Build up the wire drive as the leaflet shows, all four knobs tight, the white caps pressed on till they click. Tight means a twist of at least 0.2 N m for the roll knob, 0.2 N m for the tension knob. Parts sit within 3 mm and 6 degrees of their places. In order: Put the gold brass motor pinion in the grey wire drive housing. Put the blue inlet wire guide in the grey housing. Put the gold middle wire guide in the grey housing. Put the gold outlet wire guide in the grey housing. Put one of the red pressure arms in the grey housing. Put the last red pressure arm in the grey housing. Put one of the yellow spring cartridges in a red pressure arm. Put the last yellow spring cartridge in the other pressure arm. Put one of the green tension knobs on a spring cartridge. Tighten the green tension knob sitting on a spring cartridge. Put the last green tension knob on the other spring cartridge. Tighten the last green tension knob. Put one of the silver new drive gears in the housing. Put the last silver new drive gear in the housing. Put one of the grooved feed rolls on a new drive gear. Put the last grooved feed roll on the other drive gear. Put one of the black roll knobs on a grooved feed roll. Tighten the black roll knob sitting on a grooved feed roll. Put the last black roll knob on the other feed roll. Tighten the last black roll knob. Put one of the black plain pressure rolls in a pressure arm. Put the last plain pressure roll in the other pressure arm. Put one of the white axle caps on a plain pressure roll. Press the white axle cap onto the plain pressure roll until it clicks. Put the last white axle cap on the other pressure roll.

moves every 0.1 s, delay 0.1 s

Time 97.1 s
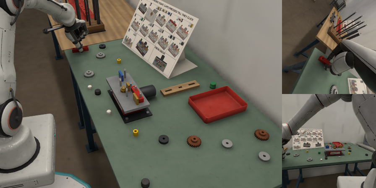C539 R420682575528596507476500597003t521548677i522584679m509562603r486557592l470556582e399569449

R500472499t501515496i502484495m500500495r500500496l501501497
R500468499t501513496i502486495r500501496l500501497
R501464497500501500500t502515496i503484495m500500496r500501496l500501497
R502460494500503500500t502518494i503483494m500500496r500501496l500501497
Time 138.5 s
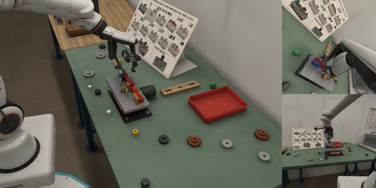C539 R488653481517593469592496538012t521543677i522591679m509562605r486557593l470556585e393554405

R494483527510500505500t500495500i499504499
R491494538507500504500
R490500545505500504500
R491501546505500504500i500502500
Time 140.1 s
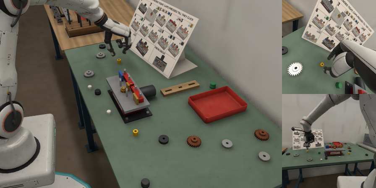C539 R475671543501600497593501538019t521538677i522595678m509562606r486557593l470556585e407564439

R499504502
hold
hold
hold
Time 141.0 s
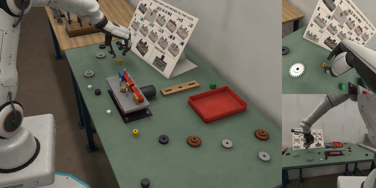C539 R475674545501600498593500538016t521541677i522593678m509562605r486557593l470556585e408566441

R499514498t500501500i499499500m499500500l501500500
R500513499t500503499i500497499m500500499
R500509499t501509498i501492498m500500496r500500496l500500497
R500505499t501500500i500501500m500500501r500500501l500499500
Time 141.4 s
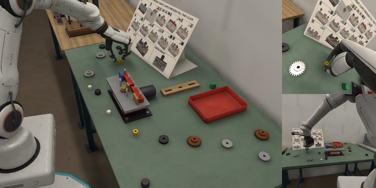C539 R475680544501600498593500538011t521544676i522591677m509562605r486557593l470556584e409567443

Rt500503500i500498500m500500499r500500499l500500499
Rt499493502i499504502m500500503r500500502l500500502
Rt499495501
hold
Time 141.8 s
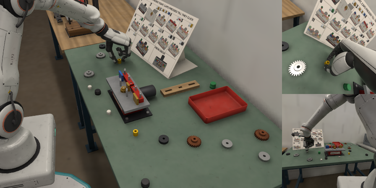C539 R475682544501600498593500538007t522546676i522589677m509562604r486557593l470555583e409567443

Rt500504500i500497500
Rt500506500i500494500
Rt500506500i500494500
Rt500505500i500494500
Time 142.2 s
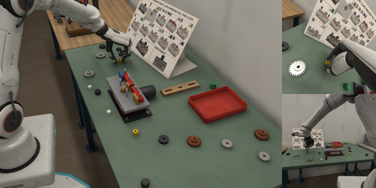C539 R475682544501600498593500538008t521546677i522588678m509562605r486557593l470555585e409567443

Rt500505500i501494500
Rt501503499i501495499
Rt501509497i502489496m500500496r500500497l501501497
Rt502516494i503484493m500499495r500500496l501501496
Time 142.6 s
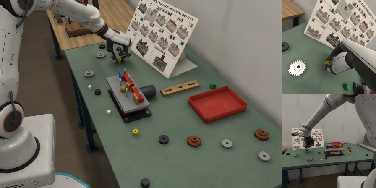C539 R475681544501600498593500538003t521548677i522584679m509562606r486557593l470555585e409567443

Rt502518494i503484494r500500496
Rt502519494i503484494m500500495r500500496l501501496
Ri502483495m500500495r500500496
Rr500501496l500501497
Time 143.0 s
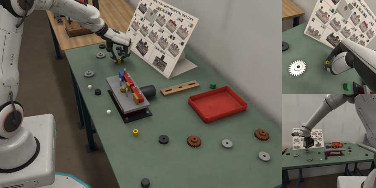C539 R475682544501600498593500538001t521549676i523583678m509561600r486557589l470557580e409567443

Rm500500496r500501496l500500497
R499498499m500500496r500501496l500500497
R500493499i503483494m500500496r500501496l500501497
R500487498m500501496r499501497l500501497
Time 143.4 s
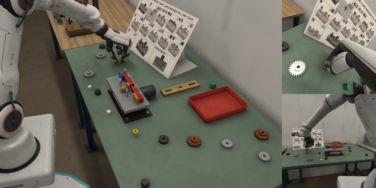C539 R475681544501600498593500538001t521549676i522583678m509562594r486558584l470557576e409567443

R500479497
R500473495m500502498r499502498l500501498
R502465489
R504461483
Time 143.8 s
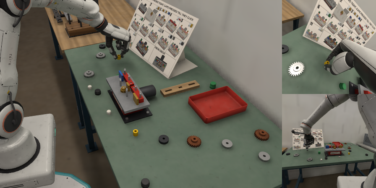C539 R475673543501600499593500538002t521549676i523583678m509563590r486559580l469559573e408565440

R505462476
R505466471
R505468468
R505469466
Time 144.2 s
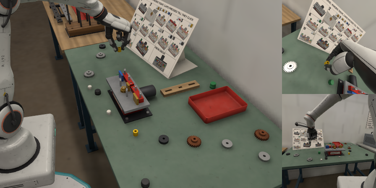C539 R477658534501600499593499538002t521549676i523583678m509564590r486560580l469559572e404560428

R506474463
R507478459
R508485456t503518495m500500499r500501499
R508492455
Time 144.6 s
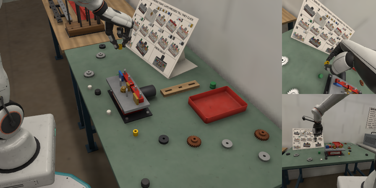C539 R480646518501600499593499538002t521549676i523583678m509564590r486560580l469559572e398556414

R508497455
R508500455
R507503459
R506506465
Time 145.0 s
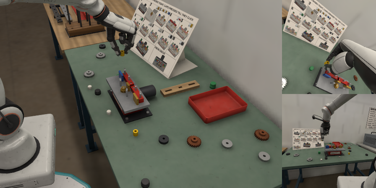C539 R483644499501600499593500538002t521550677i523583678m509564589r486561579l469559572e391554402

R504512477
R503517488
R502513496
R501506498
